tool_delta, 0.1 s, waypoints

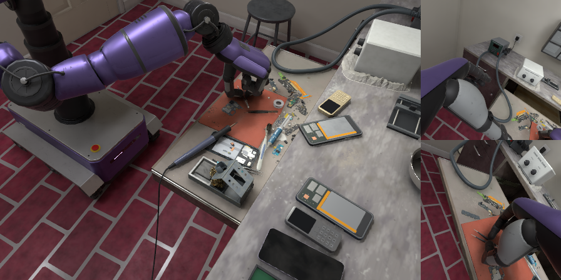R 133 735 799, 2 99 -10, 99 -1 11, 0, tips 29 65 195, 31 98 198, 11 78 111, -18 74 100, -39 72 90. L 205 475 1160, 16 61 -77, -96 -7 -25, 168, tips 26 18 216, 37 -182 218, 7 -183 219, -22 -184 213, -49 -181 180. Camera 743, 1 78 63, 100 -2 0

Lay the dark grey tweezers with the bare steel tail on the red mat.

R500500500500500500510t500491500i499511500m500497510r501496508l502497507 L500500500500500500500
